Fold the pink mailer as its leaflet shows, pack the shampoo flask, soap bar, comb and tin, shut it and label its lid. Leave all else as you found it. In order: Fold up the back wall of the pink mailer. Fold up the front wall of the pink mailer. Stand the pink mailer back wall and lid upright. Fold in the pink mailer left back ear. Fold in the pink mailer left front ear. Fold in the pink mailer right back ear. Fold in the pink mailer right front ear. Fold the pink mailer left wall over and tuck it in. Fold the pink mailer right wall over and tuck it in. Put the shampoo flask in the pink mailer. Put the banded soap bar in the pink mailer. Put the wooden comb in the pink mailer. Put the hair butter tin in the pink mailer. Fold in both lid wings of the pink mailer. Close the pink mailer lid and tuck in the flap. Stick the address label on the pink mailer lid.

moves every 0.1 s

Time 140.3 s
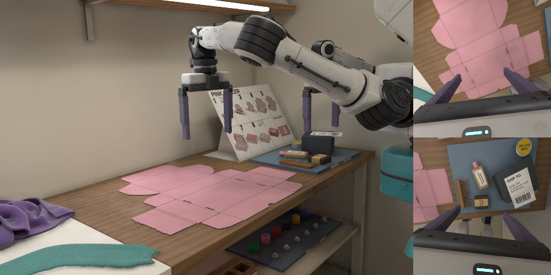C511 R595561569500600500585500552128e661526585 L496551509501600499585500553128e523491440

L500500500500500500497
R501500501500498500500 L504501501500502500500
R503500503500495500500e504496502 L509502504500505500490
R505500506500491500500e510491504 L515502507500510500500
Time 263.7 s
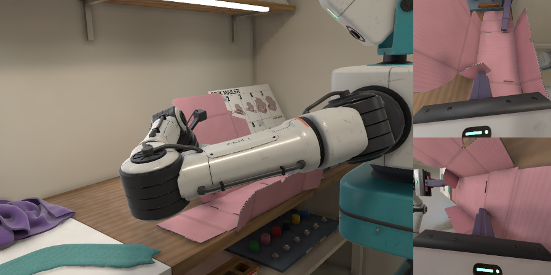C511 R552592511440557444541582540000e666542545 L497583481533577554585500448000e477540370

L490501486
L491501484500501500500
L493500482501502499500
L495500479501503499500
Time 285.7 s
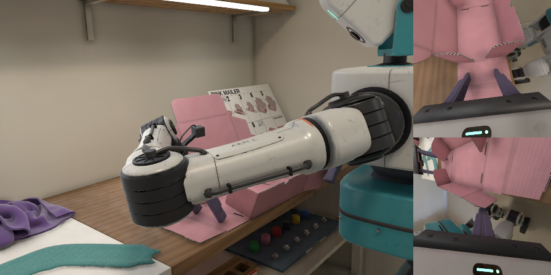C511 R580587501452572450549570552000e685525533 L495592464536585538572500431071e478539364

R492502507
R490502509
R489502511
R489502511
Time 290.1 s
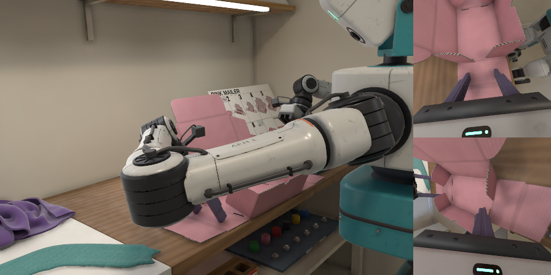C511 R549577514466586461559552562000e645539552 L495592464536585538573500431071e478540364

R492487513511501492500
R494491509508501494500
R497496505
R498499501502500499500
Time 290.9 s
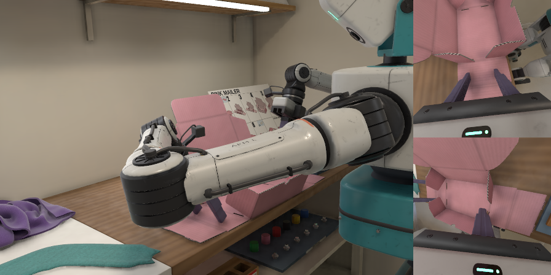C511 R547574517472592471563540566000e635534554 L495592464536585538573500431071e478540364

R495498498502500497514 L499503498
R494497496504500496507 L498497497
R493497495506500494508 L498490496499500500514
R493497495507500494500 L498484497500500500500
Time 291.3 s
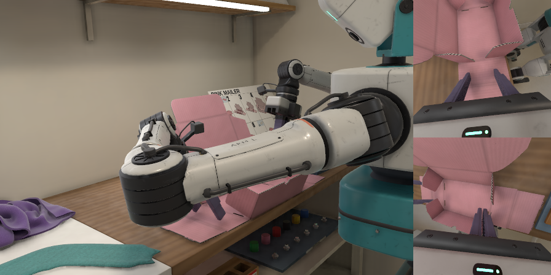C511 R544572515480595478566530569004e627532554 L494589463536586537573499431070e478539363

R493497495506500494508 L498485496500499500494
R493499494506500494500e476487497 L498488492498495497500
R494501494507500494511 L498491488496490493485
R494503494507500494500 L497493485495486491500
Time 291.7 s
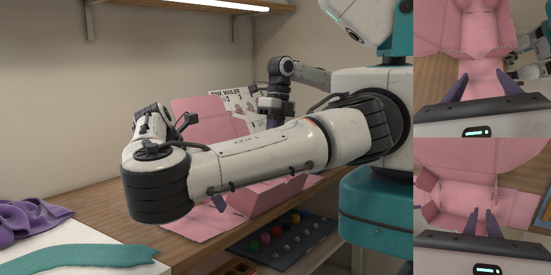C511 R541572512489599487568517571023e616527552 L493584459537585538579492440076e479537360

R494505494506500494510 L496494483495485491465
R494507495506500494500 L496495483495486491500
R495508495506500495509 L497495484495486491493
R496509496506500495500 L497495484494486491500
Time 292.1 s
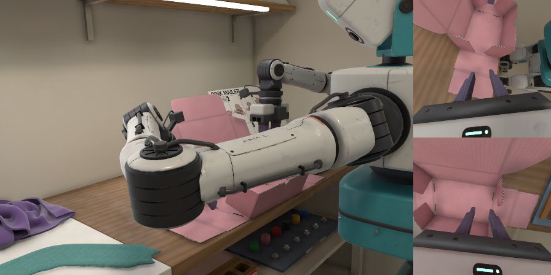C511 R539574510497600495569506572042e605525549 L492582452540583540588478458043e482534352

R497509496505500496504 L497495483494486491493
R497510497 L497495483495486491500
R497511497500500500505 L498496483495485491494
R498512498 L498498483494486490500
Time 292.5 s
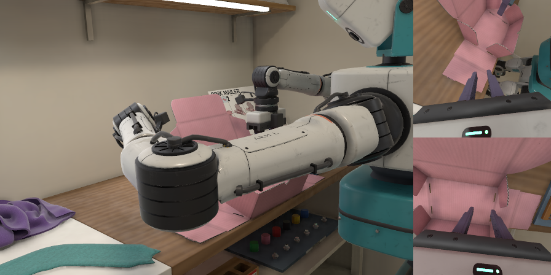C511 R538579509501600500569500572051e601526547 L490579444542580542591461484030e487532345

R499513499500500500505 L497499483494486490494
R500512499 L497501483494486490500
R500510499 L499503482494487490495
R499510500 L499505482494487490500
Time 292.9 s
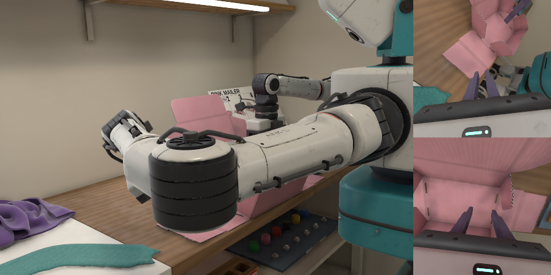C511 R537584508501600500569500572056e601528547 L489580436545577544585447507019e491530339

R499510500 L498506482494487490495
R499509500 L498506482494487490500
R500508500 L499506481493487489496
R500507500 L499506481493487489500
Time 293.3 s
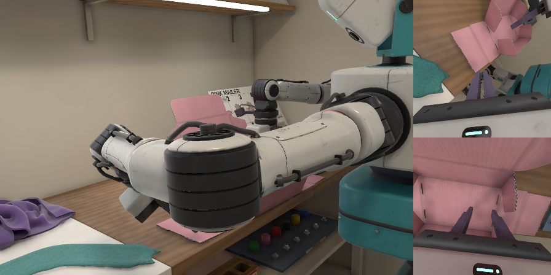C511 R537588508501600500569500572056e601530547 L489583428548574546571436529009e496527333

R500507500 L499506481494487490500
R500508500 L499506482494487490500
R500508500 L500506482494488490491
R500506500 L500505486495490492500
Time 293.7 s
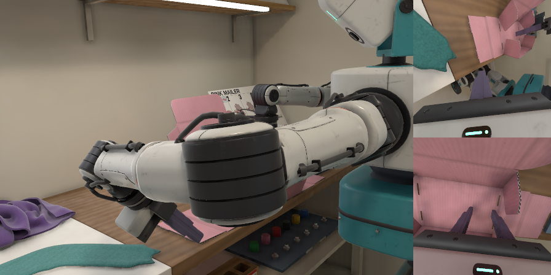C511 R537592508501600500569500572056e601532547 L488585420550571549554430547000e501524329

R500504500 L499503490496493494500
L499502495498497497500
R500501500
L500500500500500500500
hold
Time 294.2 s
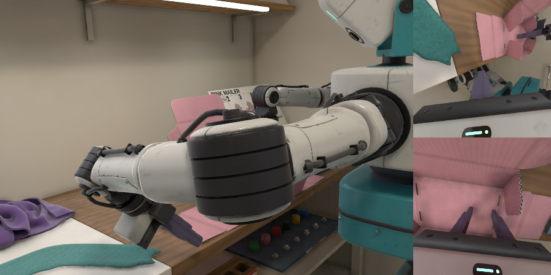C511 R537592508501600500569500572056e601533547 L488586418550571550548429551000e502523328

hold
hold
R500499499
R501499499 L501500499
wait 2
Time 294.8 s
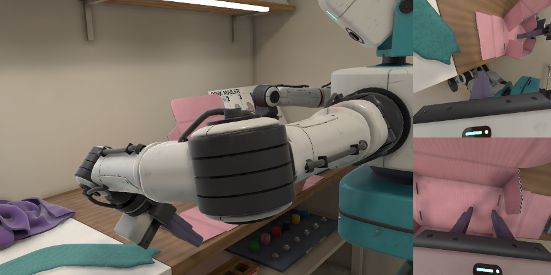C511 R537592508501600500569500572056e601533547 L488586418550571550549429551000e502523327

hold
R500502500
R500504500501499501500
R500506500
R500507500
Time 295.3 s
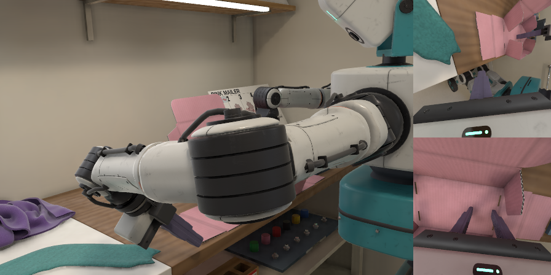C511 R537593508500600501569500573056e601533547 L488586418550571550549429551000e502523327

R500508500
R500509500
R500510500 L499500501
R501510499
hold
R502509498
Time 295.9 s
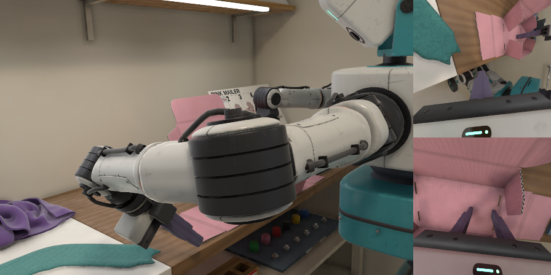C511 R537593508499600501569500573056e601533547 L488585418550571550549429551000e502523328

R503509497
R504510496
R505510495
R506510494
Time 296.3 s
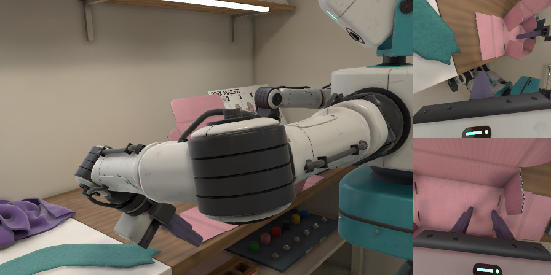C511 R538593508499600502569500573056e601533547 L488586418550571550549429551000e502523328

R507510493 L500500500
R508509493
R508510492
R508510493
